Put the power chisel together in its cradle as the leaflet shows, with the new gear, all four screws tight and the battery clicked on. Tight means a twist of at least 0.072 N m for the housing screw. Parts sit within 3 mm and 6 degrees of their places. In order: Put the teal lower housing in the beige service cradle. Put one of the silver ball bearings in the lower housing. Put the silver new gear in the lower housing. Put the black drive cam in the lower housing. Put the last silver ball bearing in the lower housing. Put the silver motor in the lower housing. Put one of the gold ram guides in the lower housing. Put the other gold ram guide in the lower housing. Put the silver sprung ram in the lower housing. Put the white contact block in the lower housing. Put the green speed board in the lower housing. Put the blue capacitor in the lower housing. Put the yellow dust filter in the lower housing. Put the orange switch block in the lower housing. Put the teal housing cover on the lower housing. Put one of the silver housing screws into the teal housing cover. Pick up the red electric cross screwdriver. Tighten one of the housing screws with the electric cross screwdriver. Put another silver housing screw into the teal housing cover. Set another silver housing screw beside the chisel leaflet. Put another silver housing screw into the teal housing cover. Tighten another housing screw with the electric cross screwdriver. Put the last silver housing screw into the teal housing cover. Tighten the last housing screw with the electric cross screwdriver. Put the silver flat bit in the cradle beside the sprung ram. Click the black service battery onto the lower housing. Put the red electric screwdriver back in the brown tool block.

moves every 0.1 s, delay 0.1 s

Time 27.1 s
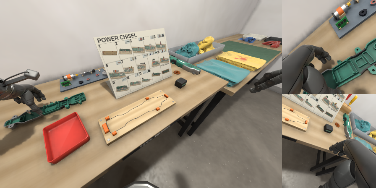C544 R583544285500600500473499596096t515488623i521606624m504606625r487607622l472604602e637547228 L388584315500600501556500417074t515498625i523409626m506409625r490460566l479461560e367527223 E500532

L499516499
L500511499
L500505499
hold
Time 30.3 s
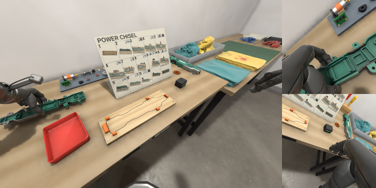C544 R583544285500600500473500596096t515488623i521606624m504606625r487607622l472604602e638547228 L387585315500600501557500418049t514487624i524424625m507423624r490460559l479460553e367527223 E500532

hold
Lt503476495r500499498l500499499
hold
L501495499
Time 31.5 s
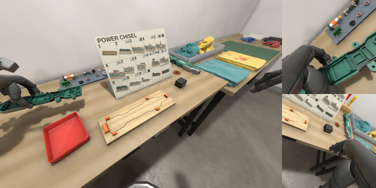C544 R583544285500600500473500596096t515488623i521606624m504606625r487607622l472604602e638547228 L393569311500600501535500406049t516487624i524424625m507423624r490457556l478458551e366530216 E500532

L516495490500517500500
L516495489500517500500
L515495489500517499500
L515494489500518499500
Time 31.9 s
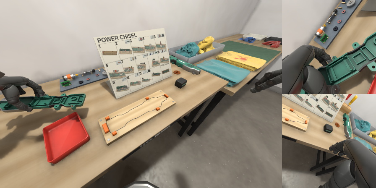C544 R583544285500600500473500596096t515488623i521606624m504606625r487607622l472604602e638547228 L400568306500600501510501401049t516487624i524424625m507423624r490457556l478458551e365537214 E500532

L514495490499518500500
L515496491499518500500
L515497492500517500500
L515497493500517500500
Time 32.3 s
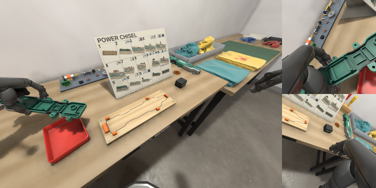C544 R583544285500600500473500596096t515488623i521606624m504606625r487607622l472604602e638547228 L406566302501600500481501402049t516487624i524424625m507423624r490457556l478458551e364540214 E500532

L515499495500517500500
L516500497500517499500e498514512
L517500497500517499500e498511511
L517500497499517500500
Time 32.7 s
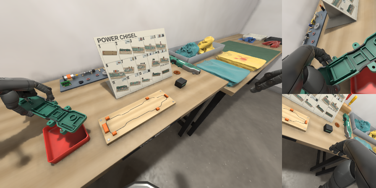C544 R583544285500600500473499596096t515488623i521606624m504606625r487607622l472604602e638547228 L412567301501600501461501408049t516487624i524424625m507423624r490457556l478458551e363545218 E500532

L517500497499518500500
L517499498500518500500
L516497498501517499500
L515498497500517499500
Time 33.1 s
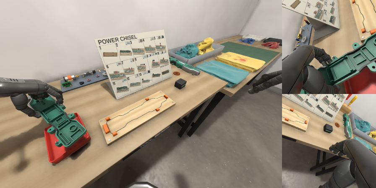C544 R583545286500600500473500596096t515488623i521606624m504606625r487607622l472604602e638547228 L419568301500600500439500421049t516487624i524424625m507423624r490457556l478458551e364538219 E500532

L515498496500517499500
L516498496500517500500
L517498498500517500500
L518499499500517500500
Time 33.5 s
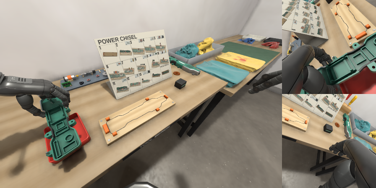C544 R583545286500600500473499596096t515488623i521606624m504606625r487607622l472604602e638547228 L425567299500600500421500439049t516487624i524424625m507423624r490457556l478458551e366530222 E500532

L519499499500517499500
L519498499500518499500
L518498499500517499500
L516498500500514499500
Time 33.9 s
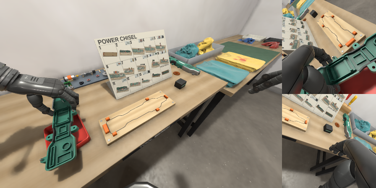C544 R583545286500600500473499596096t515488623i521606624m504606625r487607622l472604602e638547228 L433567299500600500408500461049t516487624i524424625m507423624r490457556l478458551e369523229 E500532

L509498500500508500500
L503498500500503500500
hold
L499499499
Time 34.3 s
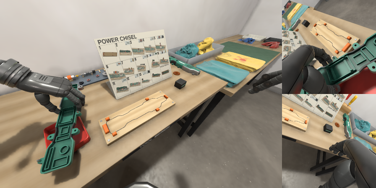C544 R583545286500600500473500596096t515488623i521606624m504606625r487607622l472604602e637547228 L437567299500600500404500471049t516487624i524424625m507423624r490457556l478458551e371521231 E500532

hold
hold
L499499499
L498499498
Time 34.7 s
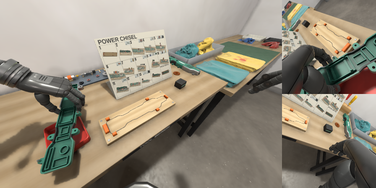C544 R583545286500600500473500596096t515488623i521606624m504606625r487607622l472604602e637547228 L436567299501600500404501471049t516487624i524424625m507423624r490457556l478458551e370521231 E500532

Lt501475496i498514498m499508499
hold
hold
L503499499499504500500
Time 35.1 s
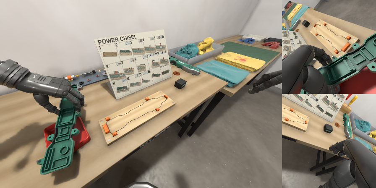C544 R583545286500600500473500596096t515488623i521606624m504606625r487607622l472604602e638547228 L436567299501600500404501471049t516486624i523423626m506423625r490457556l478458551e370522231 E500532

L506499498499508500500
L510499497500512500500
L511498497500515500500
L512499497500516500500
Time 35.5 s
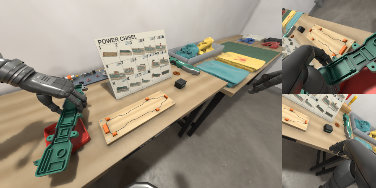C544 R583545286500600500473500596096t515488623i521606624m504606625r487607622l472604602e637547228 L440567298500600499401500489049t516486624i523423626m506423625r490457556l478458551e372519235 E500532

L512499497500516500500
L512499496500516500500
L513499496500515499500
L510499497500512499500
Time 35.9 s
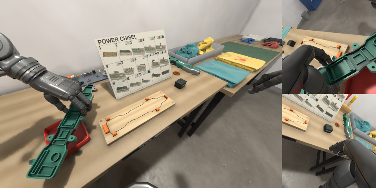C544 R583545286500600500473500596096t515488623i521606624m504606625r487607622l472604602e637547228 L445567297500600499400500509048t515486624i523423626m506423625r490457556l478458551e375517241 E500532

L506499497500508500500
L502498498500504500500
hold
hold
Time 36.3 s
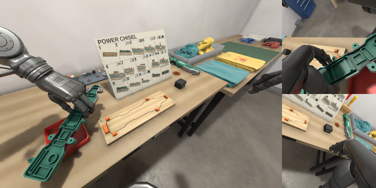C544 R583545286500600500473500596096t515488623i521606624m504606625r487607622l472604602e637547228 L446567297500600499401501517048t515486624i523423626m506423625r490457556l478458551e377516244 E500532

L500499499
B500499500
B504492498
Lt501477496i499516497m500509498 B510480494
B516467491
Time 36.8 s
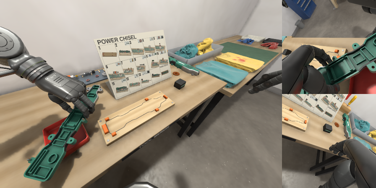C543 R584544286500600501473499596096t515488623i521606624m504606625r487607622l472604602e638547229 L447567297501600500401501516048t515486624i523423626m506423625r490457556l478458551e377516243 E500532

B521456488
B524449487
B525448486
B523452488
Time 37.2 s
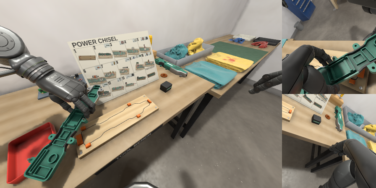C544 R583545286499600500473500596096t515488623i521606624m504606625r487607622l472604602e637547228 L447567296500600499401500517048t515486624i524423626m506423625r490457556l478458551e376516243 E500532

B518461490
B513473493
B506487496
hold
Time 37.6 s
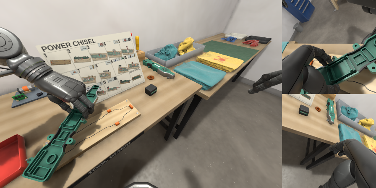C544 R582545285499600500473500596096t515488623i521606624m504606625r487607622l472604602e636547228 L445567296500600499401500516048t515486624i524423626m506423625r490457556l478458551e375516242 E500532

hold
hold
hold
hold
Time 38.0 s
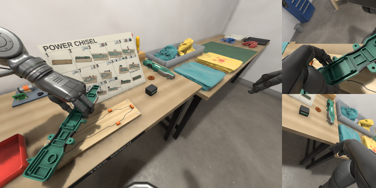C544 R583545286500600500473499596096t515488623i521606624m504606625r487607622l472604602e638547228 L446567297501600499401501516048t515486624i524423626m506423625r490457556l478458551e377516244 E500532

hold
hold
hold
L501500499500503500500
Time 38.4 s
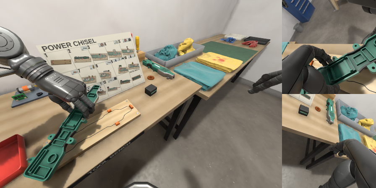C544 R583545286500600500473500596096t515488623i521606624m504606625r487607622l472604602e638547228 L446567297500600499401501517048t515486624i524423626m506423625r490457556l478458551e377516244 E500532

L503501499500507500500
L505502500500511500500
L506503500500514500500
L506503500500515500500
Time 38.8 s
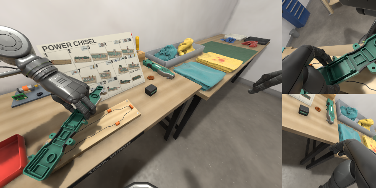C544 R583545286500600500473500596096t515488623i521606624m504606625r487607622l472604602e637547228 L448569297500600499405500530048t515486624i524423626m506423625r490457556l478458551e379515248 E500532

L506503500500514500500
L506503500500514500500e508502517
L506504500500515500500e507507518
L506504499500514500500
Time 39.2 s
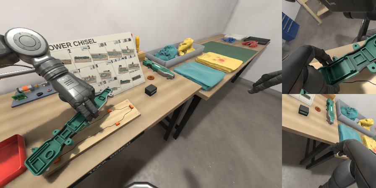C544 R583545286500600500473499596096t515488623i521606624m504606625r487607622l472604602e637547228 L451570297500600499413500550048t515486624i524423626m506423625r490457556l478458551e382515255 E500532

L506504499500514500500
L507503499500514500500e508503517
L507506499500514500500e507509519
L508512501500515500500
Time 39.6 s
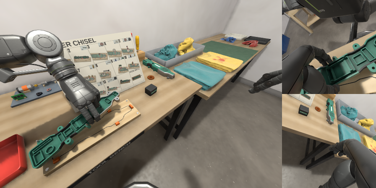C543 R583545286500600501473499596096t515488623i521606624m504606625r487607622l472604602e637547228 L454574298500600499427500568048t515486624i524423626m506423625r490457556l478458551e385518262 E500532

L509519503500514500500e512512522
L509518504500510500500
L506514502500506500500e505512513
L502506500
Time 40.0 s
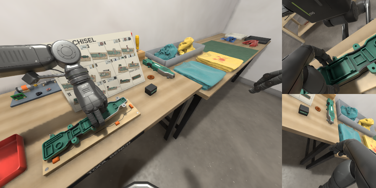C544 R583544285500600500473500596096t515488623i521606624m504606625r487607622l472604602e637547228 L458580298500600499437500577048t515486624i524423626m506423625r490457556l478458551e389521269 E500532

L499502498500501500500
L499499499
hold
hold
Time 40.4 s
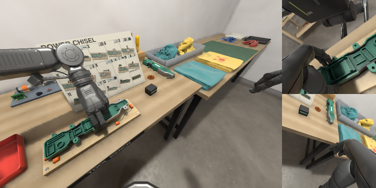C544 R583544285500600500473500596096t515488623i521606624m504606625r487607622l472604602e637547228 L458580298500600499437500578048t515486624i524423626m506423625r490457556l478458551e389522270 E500532

L500500499t503476496i499515497m499509498
L501501499499500501500
L501502500498500503500
L502502500498501503500
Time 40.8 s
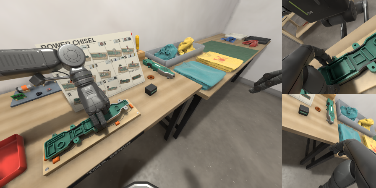C544 R583544286500600500473500596096t515488623i521606624m504606625r487607622l472604602e637547228 L458581299498600498437500578048t516486625i524423626m506423625r490457556l478458551e390522271 E500532

L502503500498501503500
L502503500498500503500
L501502500498500502500
L501501499499500502500
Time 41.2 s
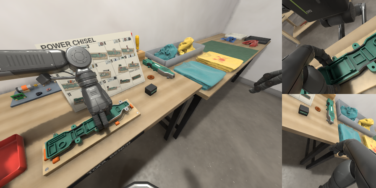C544 R583544285500600500473500596096t515488623i521606624m504606625r487607622l472604602e637547228 L459583299494600495438500578048t516486625i524423626m506423625r490457556l478458551e393522273 E500532

hold
L500499499500500500500
hold
hold
L501498499499501501500
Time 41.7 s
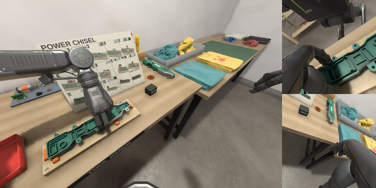C544 R583544285500600500473500596096t515488623i521606624m504606625r487607622l472604602e637547228 L459583299493600494438500578048t516486625i524423626m506423625r490457556l478458551e394522274 E500532

L503497499498502502500
hold
hold
L499500499
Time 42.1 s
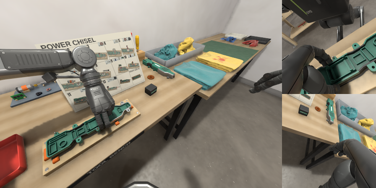C544 R583544285500600500473500596096t515488623i521606624m504606625r487607622l472604602e637547228 L460583299491599492439501579048t516486625i524423626m506423625r490457556l478458551e395522275 E500532

L499502499t501476496
L499503499
L499503499
L499502499
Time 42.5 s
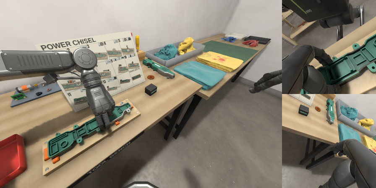C544 R583544285500600500473500596096t515488623i521606624m504606625r487607622l472604602e637547228 L460584299491599492439501579048t515487625i524423626m506423625r490457556l478458551e395522276 E500532

L500502499
L499502499
L499503499500501500500
L499503499
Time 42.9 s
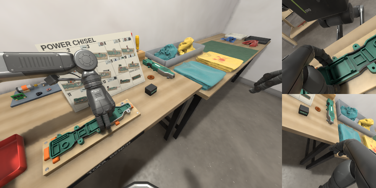C544 R583544285500600500473499596096t515488623i521606624m504606625r487607622l472604602e637547228 L460586299491599492439501580048t516487625i524423626m506423625r490457556l478458551e395523276 E500532

L500503500
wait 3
L500501499
L500502500
L500503500
hold
L500504500
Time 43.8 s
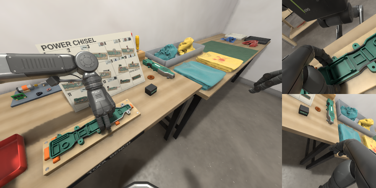C544 R583544286500600500473499596096t515488623i521606624m504606625r487607622l472604602e637547228 L460587299491599493440501580048t516487625i524424626m506423624r490457556l478458551e396523277 E500532

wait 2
L499502500
L499500500
L500499500
hold
Lt500476495
hold
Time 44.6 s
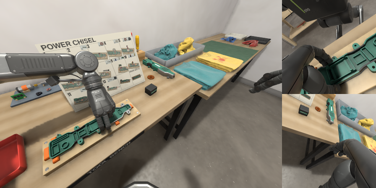C544 R583544286500600500473499596096t515488623i521606624m504606625r487607622l472604602e637547228 L460586299491599492440501580050t516488625i524423626m507423625r490457556l478458551e396523276 E500532

L500500500t499481497i499511498m500506499
Lt500494500i500504500m500502500
Lt500501500i500499500m500499500
Lt500501500i500499500
Lt500501500i500498500m500498500
Lt500502500i500498500m500497500
Lt500505500i500493500m499493501r500501501l500501501
Lt499510500i500488500m499486501r500501502
Lm499485501r500502506l500501504
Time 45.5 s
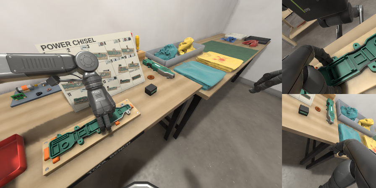C544 R583544286500600500473500596096t515488623i521606624m504606625r487607622l472604602e637547228 L460586299491599492440501580063t516494625i524415626m506417625r490458557l478459551e396523276 E500532

Lt499503499i500495499m500486500r500501504l501501503
Lt499499500m500490500r500501507l501501506
hold
Lt500499500m500497500r500501504l501501504
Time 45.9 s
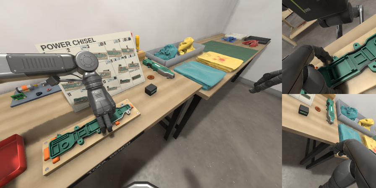C544 R583544286500600500473500596096t515488623i521606624m504606625r487607622l472604602e637547228 L460586299492599492440501580075t515497624i524410625m506404625r490459564l478461557e396523276 E500532

Lm500499501l500500502
Lm500501501l500500501
L499498499m500502501
L498492499m501503500
L498483499501499500500m501503500
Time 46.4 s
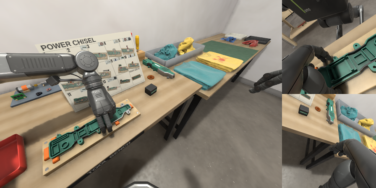C544 R583544285500600500473500596096t515488623i521606624m504606625r487607622l472604602e637547228 L460585299491599492440501580074t515497624i524410625m506406625r490460566l478461559e396523276 E500532

L496474497501497499500m500504500
L492470496502494498500e486496486
L485471495504490496500e475504479
L480473495505487495500
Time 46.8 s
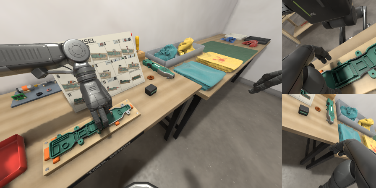C543 R583545286500600501473499596096t515488623i521606624m504606625r487607622l472604602e637547228 L457575299495600495433500574072t515497624i524410625m506409625r490460566l478461559e390522271 E500532

L481480496504489496500
L487484498503492497500
hold
L499497499
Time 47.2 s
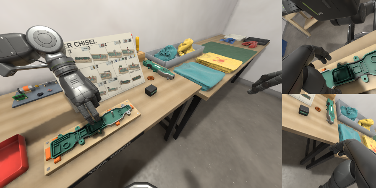C543 R583545286500600500473500596096t515488623i521606624m504606625r487607622l472604602e637548228 L452569298500600500425500566072t515497624i524410625m506409625r490460566l478461559e383523263 E500532

L500499499
hold
B499501499
B496508489
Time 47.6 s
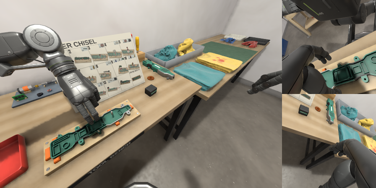C543 R583546286500600500473500596096t515488623i521606624m504606625r487607622l472604602e637547228 L452569298500600499425500566072t515497624i524410625m506409625r490460566l478461559e383523263 E500532

B490521472
B483535455
B478544444
B477546441
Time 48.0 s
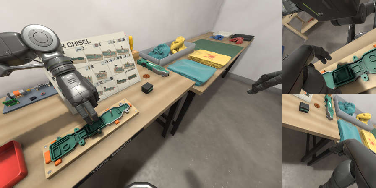C543 R582545286500600501473499596096t515488623i521606624m504606625r487607622l472604602e639547233 L451569298500600500425500566072t515497624i524410625m506409625r490460566l478461559e383523261 E500532

B479543444
B485533457
B492519475
hold
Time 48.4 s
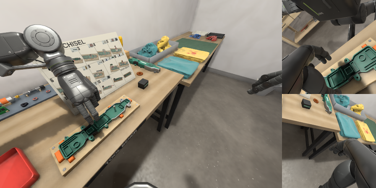C543 R584545286500600501473499596096t515488623i521606624m504606625r487607622l472604602e639548229 L452569298500600500425500566072t515497624i524410625m506409625r490460566l478461559e385523264 E500532

hold
hold
hold
hold
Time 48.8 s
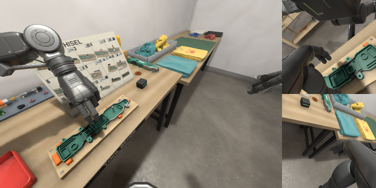C544 R583546286499600500473500596096t515488623i521606624m504606625r487607622l472604602e637547228 L452569298500600499425500566072t515497624i524410625m506409625r490460566l478461559e382523263 E500532

hold
hold
hold
E502500
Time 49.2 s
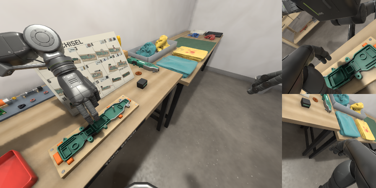C543 R583545286500600500473500596096t515488623i521606624m504606625r487607622l472604602e637547228 L452569298500600499425500566072t515497624i524410625m506409625r490460566l478461559e383523263 E500532

E519502
E549507
E580511
E597514
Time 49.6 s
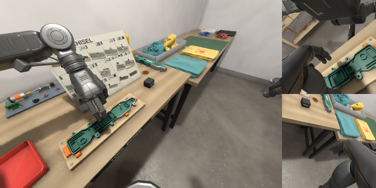C545 R592545273500600500488500599096t515488623i521606624m504606625r487607622l472604602e636547207 L464569305500600499436500577072t515497624i524410625m506409625r490460566l478461559e390522281 E509533

E592513
E566509
hold
hold
